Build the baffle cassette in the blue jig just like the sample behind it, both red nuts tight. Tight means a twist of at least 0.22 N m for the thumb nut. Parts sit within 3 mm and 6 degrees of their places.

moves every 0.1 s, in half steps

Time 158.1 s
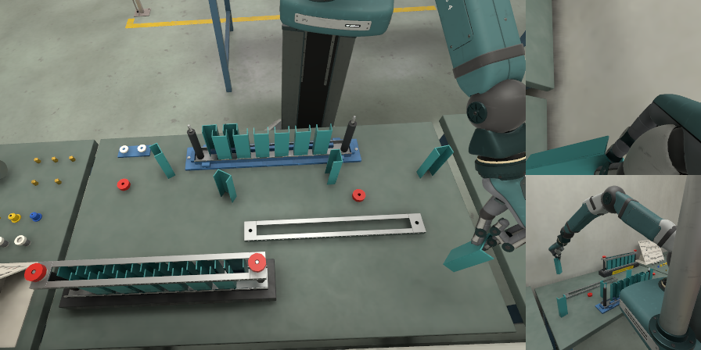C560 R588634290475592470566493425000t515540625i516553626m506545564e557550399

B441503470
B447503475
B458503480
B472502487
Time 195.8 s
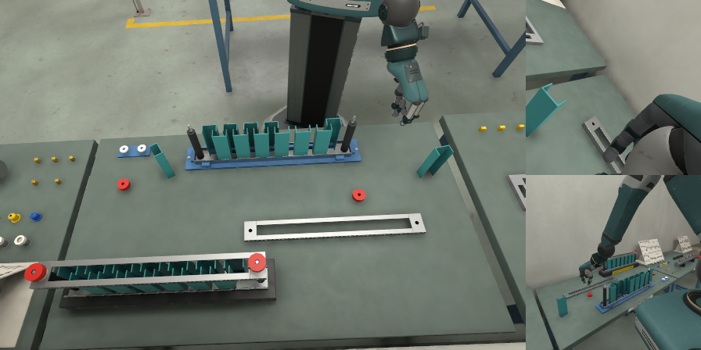C560 R578648370497600492531493405006t515531624i516562625m506543574e554524448

R608508465499476502500
R606512465497478501500
R601522467497480501500
R590532471497482501500
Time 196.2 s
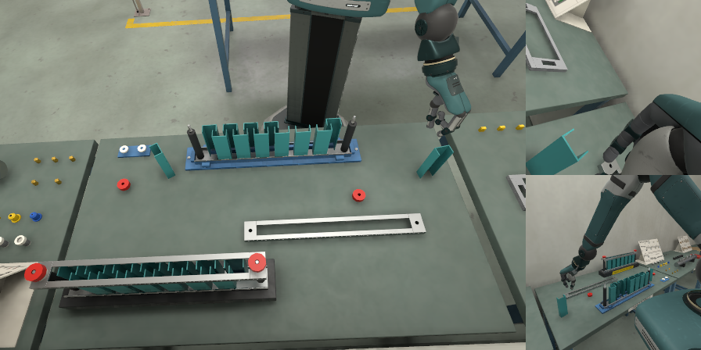C560 R601652362496599491548494412006t515531624i516562625m506544574e563531442

R565540480497486501500
R540540489
R519526497
hold
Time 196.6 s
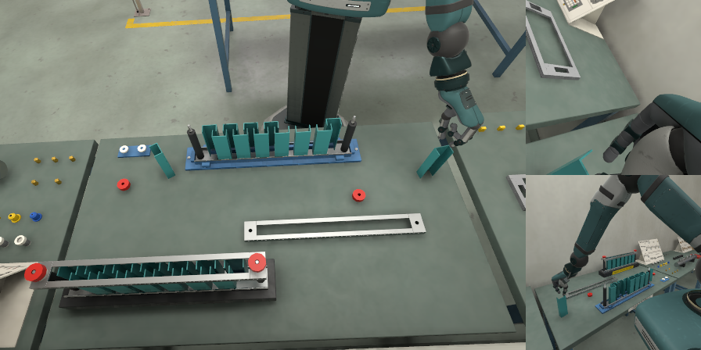C560 R608658359496599490552493415006t515531624i516562625m506544574e569537436

hold
hold
R498520499
R498538499
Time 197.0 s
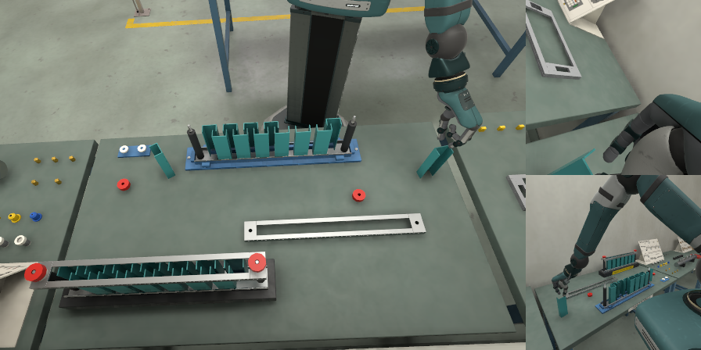C560 R608661359496599490552493415006t515531624i516562625m506544574e569538436

R498546499
R500538500t500504500i500495500
R500524500
Rt500504500i500495500
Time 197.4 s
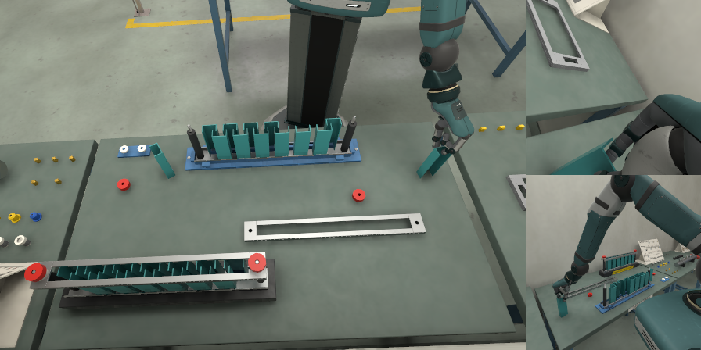C560 R608667359496599490552493415001t515535624i516558626m506544574e571543432

R500500500t500504500i501494500
R500498500500498500500t500504500i501495500
Rt500504500i501494500
Rt500504500
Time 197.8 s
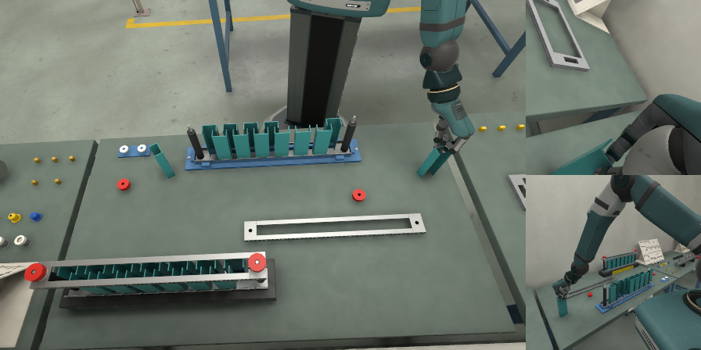C560 R608667359496599489552493415000t515538625i517554626m506544574e571543432

R499500502500500500500t500502499i500496498
Rt500503499i500495498m500500498
R500500500t500505498i501494498m500500497
R500496500m500500497
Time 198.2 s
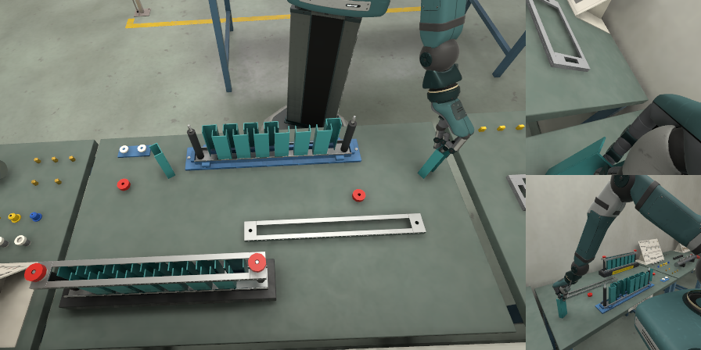C560 R608667359496599489552493415000t515538624i517552625m506544572e571543432

R500476500m500500497
R500450500
R500420500
R500402500
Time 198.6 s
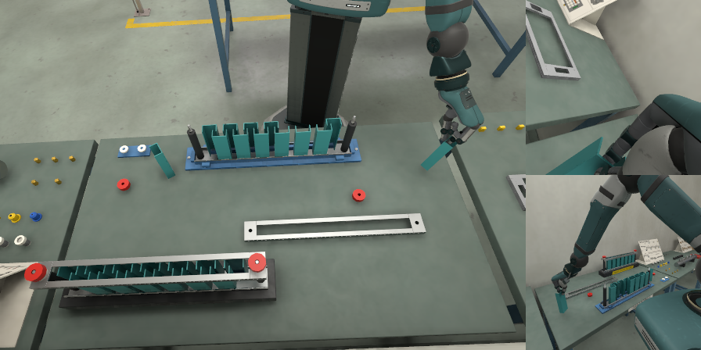C560 R608655359496599489552493415000t515538624i517552626m506544569e569538436

R499396502
R499400502
R500418500
R501440498
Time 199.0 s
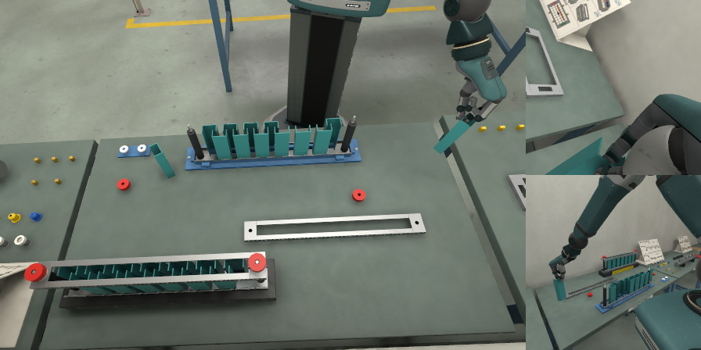C560 R608637360496599489552493415000t515538624i517552626m506544569e564528446

R501468498
R500488500
Rt502505499m500500499
hold
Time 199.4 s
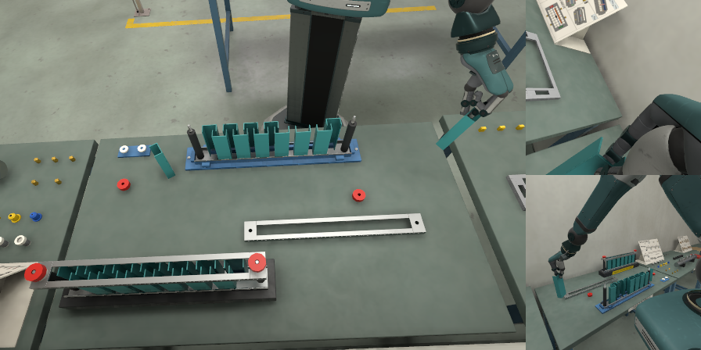C560 R608634359496599489552493415000t515538624i517552626m506544569e564526448

R498496499t502507498i501494498
R497476501t502508498i501493498m500500498
R495452502m500500497
R488432503500502500500
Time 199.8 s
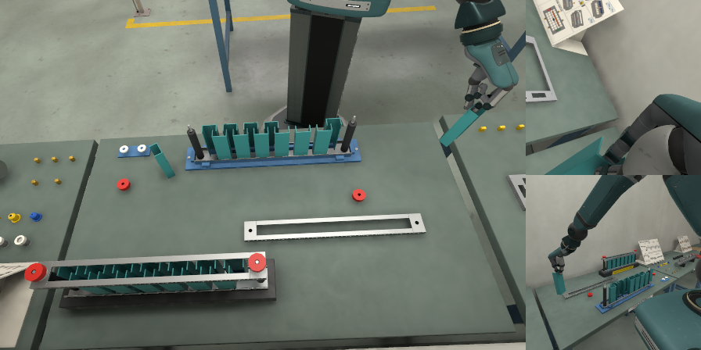C560 R608628360496599489552493415000t515539624i517552626m506544566e562524451

R478424506500504500500i501492497m500500497
R466436508500506500500m500501498
R456458512500508500500
R439480516500510500500
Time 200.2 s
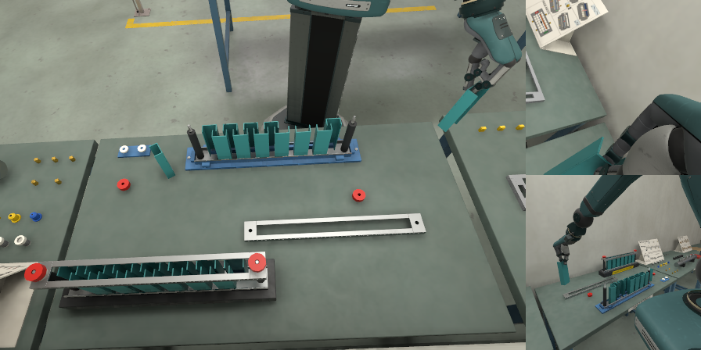C560 R600616362496599489548493413000t515539625i517552626m506545564e557519459

R423492517500514500500
R404498522500518500500
R391498526502520501500
R387500526502522501500
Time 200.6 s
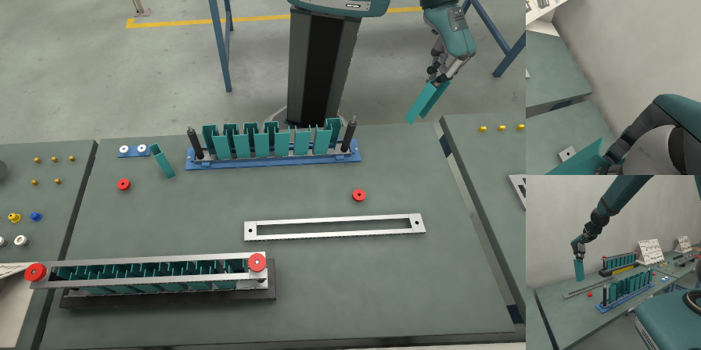C560 R581616367495599490536493407000t515539625i517552626m506545564e551516466

R385500525500522500500
R382500526500524500500
R382500528502524501500
R382500528502526501500
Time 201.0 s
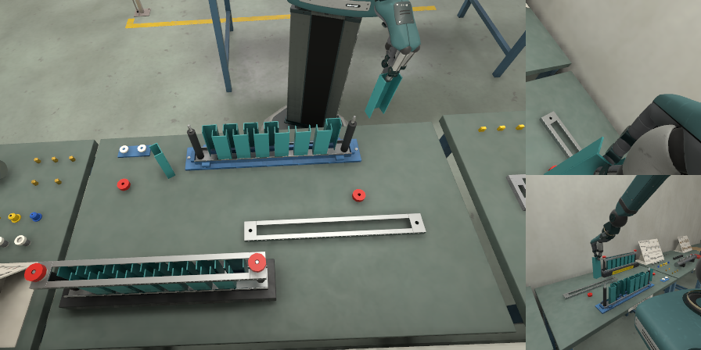C560 R558616372494599491520493402000t515539625i517552626m506545564e545513474

R382500526500526500500
R386498523499526502500
R395500523501524503500
R412504519502520501500
